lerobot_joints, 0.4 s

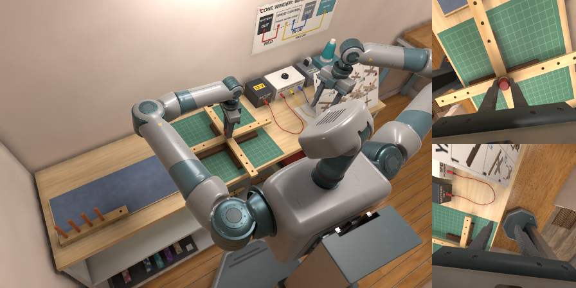R joints 137 73 -124 131 -67 85 -51, 407 -351 249, -3 14 -99, -97 -25 0, 60. L joints 91 16 -97 101 90 -83 167, 556 -10 100, 0 0 -100, 99 -14 0, 31. Torso joints 729. Base. Camera -155 410 1101, 54 -27 -80, -42 -90 3
{"right_j1.pos": 136.8, "right_j2.pos": 72.5, "right_j3.pos": -123.5, "right_j4.pos": 130.8, "right_j5.pos": -66.7, "right_j6.pos": 85.1, "right_j7.pos": -50.7, "right_grip.pos": 47, "left_j1.pos": 91.3, "left_j2.pos": 15.6, "left_j3.pos": -96.9, "left_j4.pos": 100.8, "left_j5.pos": 89.8, "left_j6.pos": -83.0, "left_j7.pos": 167.3, "left_grip.pos": 24, "t1.pos": 729.1, "forward.pos": 0.0, "left.pos": 0.0, "turn_left.pos": 0.0}

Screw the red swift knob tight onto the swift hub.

{"right_j1.pos": 136.2, "right_j2.pos": 72.6, "right_j3.pos": -123.6, "right_j4.pos": 130.8, "right_j5.pos": -67.2, "right_j6.pos": 84.8, "right_j7.pos": -50.7, "right_grip.pos": 47, "left_j1.pos": 90.8, "left_j2.pos": 15.3, "left_j3.pos": -97.4, "left_j4.pos": 100.4, "left_j5.pos": 89.4, "left_j6.pos": -82.6, "left_j7.pos": 152.1, "left_grip.pos": 22, "t1.pos": 732.5, "forward.pos": -0.1, "left.pos": -0.1, "turn_left.pos": 0.0}
